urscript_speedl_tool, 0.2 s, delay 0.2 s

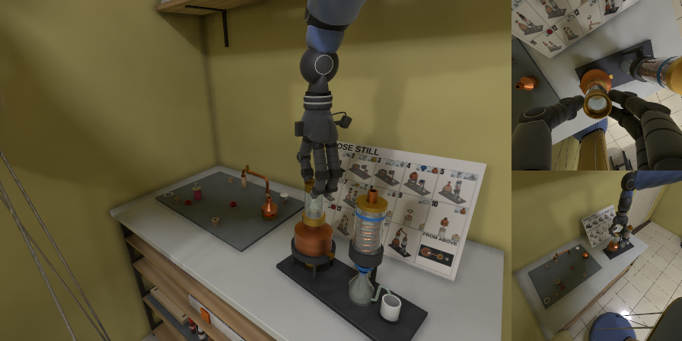R 125 281 573, -1 100 -3, 27 -3 -96, 37, tips 0 -31 176, 15 28 178, -15 28 178. Base. Camera 535, -2 38 92, 100 5 0

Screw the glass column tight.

speedl(in_tool([0.002, 0.000, 0.003, 0.01, -0.02, 0.56]), a=5)
rq_move(217)
set_thumb([0.000, 0.000, 0.000])
set_index([0.000, 0.000, 0.000])
set_middle([0.000, 0.000, 0.000])
set_base([0.000, 0.000, 0.00])
